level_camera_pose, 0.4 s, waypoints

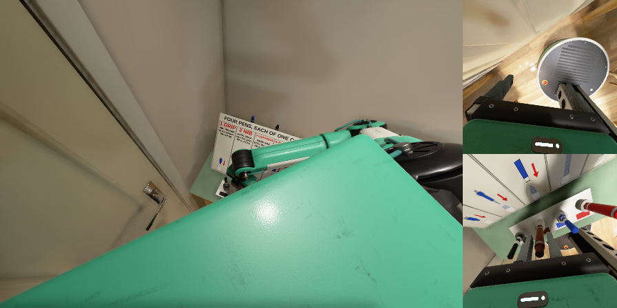R 38 754 280, 0 100 0, 78 0 -63, 29. L -295 969 -122, 0 100 0, 90 0 43, 110. Base. Head -26 60. Camera 1675, 0 87 50, 100 0 0
R510689320500600500578500437029 L426742220500600500590500543110 B500500500 E500500

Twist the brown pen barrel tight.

R510688320500600501598500520029 L426742219500600500590500544110
